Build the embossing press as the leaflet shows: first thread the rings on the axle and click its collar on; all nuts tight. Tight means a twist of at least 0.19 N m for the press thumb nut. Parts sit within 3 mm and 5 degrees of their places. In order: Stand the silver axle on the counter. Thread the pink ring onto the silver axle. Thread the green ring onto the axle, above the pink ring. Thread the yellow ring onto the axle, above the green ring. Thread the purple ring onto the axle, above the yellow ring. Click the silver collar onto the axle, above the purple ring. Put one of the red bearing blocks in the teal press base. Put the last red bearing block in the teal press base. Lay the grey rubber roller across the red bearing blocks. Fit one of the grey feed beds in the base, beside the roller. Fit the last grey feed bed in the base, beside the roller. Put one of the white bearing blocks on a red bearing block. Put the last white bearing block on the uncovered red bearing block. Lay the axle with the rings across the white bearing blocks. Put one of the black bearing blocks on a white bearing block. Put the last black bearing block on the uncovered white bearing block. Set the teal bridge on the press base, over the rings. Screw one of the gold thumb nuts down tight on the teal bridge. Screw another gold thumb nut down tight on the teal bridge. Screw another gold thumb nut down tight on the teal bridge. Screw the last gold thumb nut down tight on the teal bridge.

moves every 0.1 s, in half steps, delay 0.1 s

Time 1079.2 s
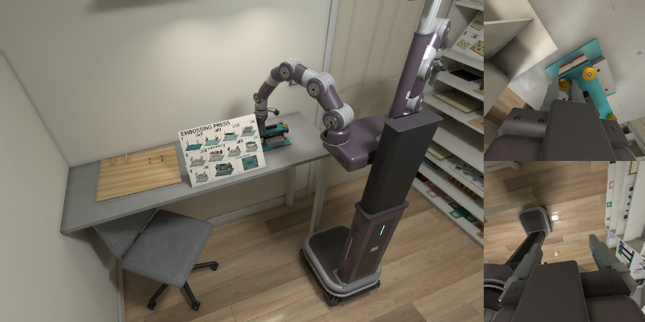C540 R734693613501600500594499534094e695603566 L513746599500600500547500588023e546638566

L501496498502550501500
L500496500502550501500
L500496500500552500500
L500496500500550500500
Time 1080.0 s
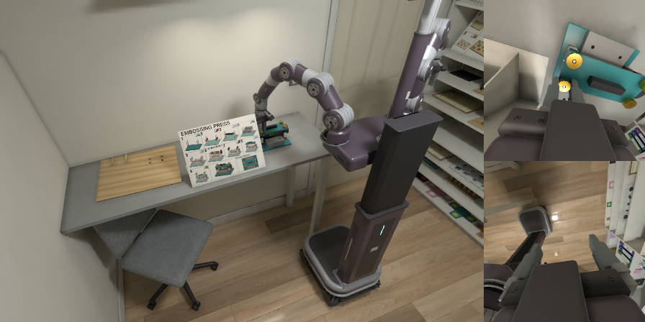C540 R734693613501600500594499534094e695603566 L513746599500600500590499543023e546638566

hold
L500496500499498502515
L500496500499498502512
L503498499500498500500
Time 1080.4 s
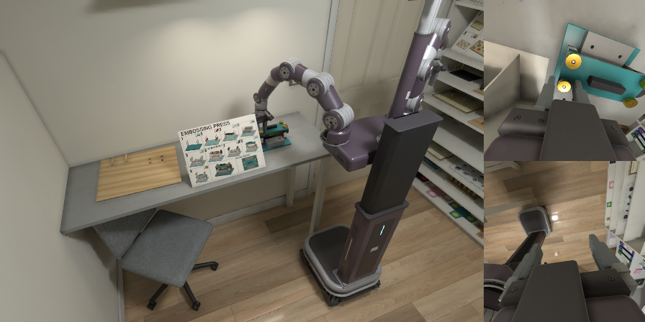C540 R734693613501600500594499534094e695603566 L513746599500600500590500543038e546637566

L503500497500482500500
L501500496500460500500
L501498496500434500507
L501498498502410501500
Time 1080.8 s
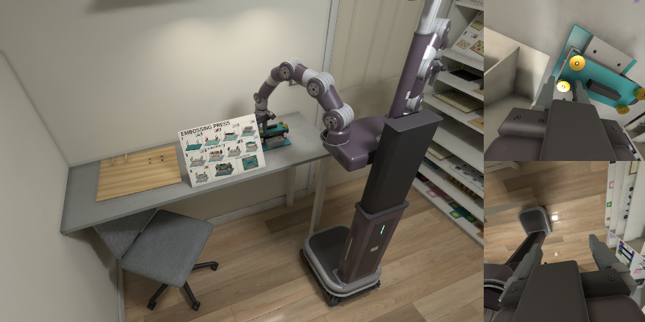C540 R734693613501600500594499534094e695603566 L513746599500600500574500568035e546637566

L501498498502400501500
L501498498501398498500
L501496498501398498500
L501498498500398500500
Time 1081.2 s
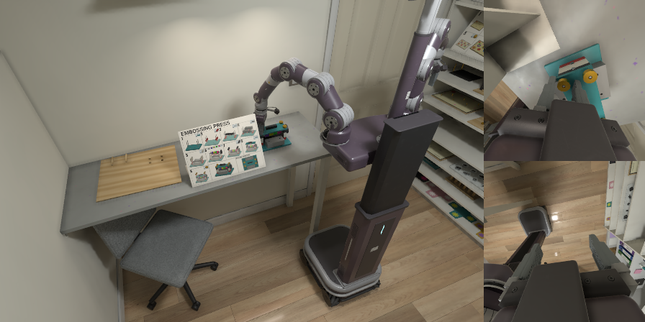C540 R734693613501600500594499534094e695603566 L513746599500600500505500600035e546637566

L501498498500398500500
L501498498500398500500
L501498498500398500500
L501498498502398501500
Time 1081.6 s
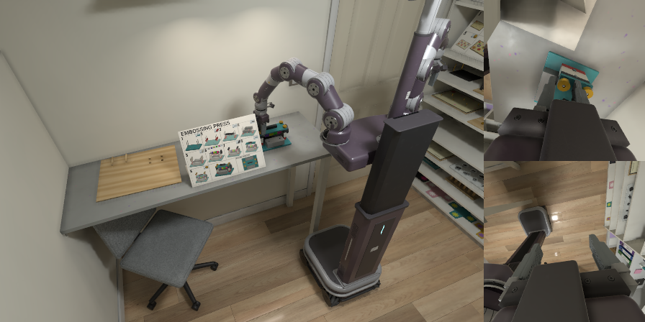C540 R734693613501600500594499534094e695603566 L513746599500600500433500574035e546638566

L501498496502398501500
L501498496500396500500
L501498498500396500500
L501498498500400500500
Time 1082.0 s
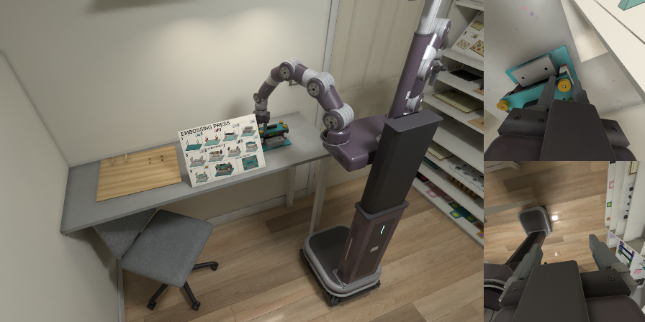C540 R734693613501600500594499534094e695603566 L513746599500600500400500504035e546637565

L501498498500416500500
L501498498500438500500
L501498498500464500500
hold
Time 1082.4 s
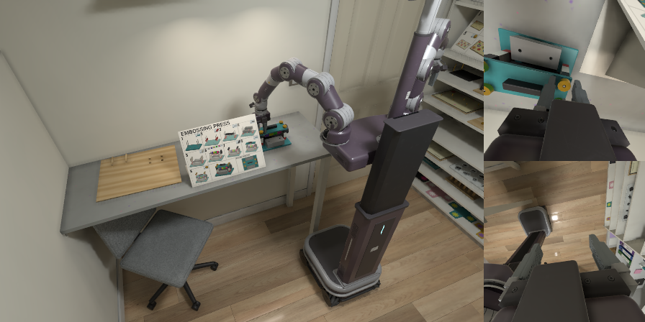C540 R734693613501600500594499534094e695603566 L513746599500600500410500457035e546637565

hold
L501498498500502500496
hold
L501498498500500500496
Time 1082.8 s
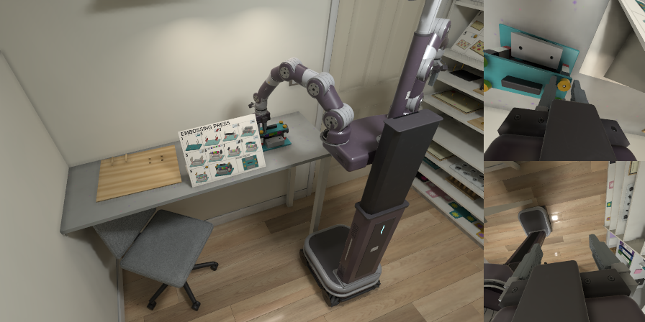C540 R734693613501600500594499534094e695603566 L513746599500600500410500457031e546638565

hold
L501498498500500500496
hold
L503498499500500500496
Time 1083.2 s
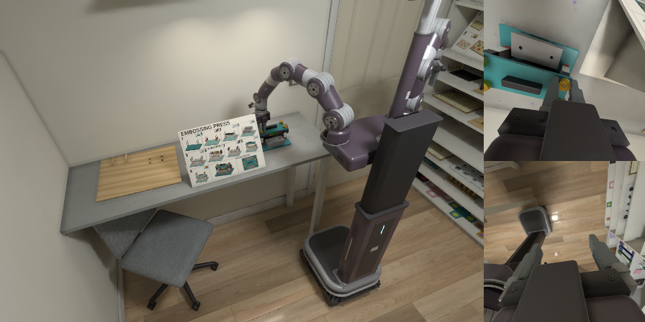C540 R734693613501600500594499534094e695603566 L513746599500600500410500456023e546638566

hold
L503498499502500501496
L503498499502508501500
L501498498500518500500
L501498496500528500500
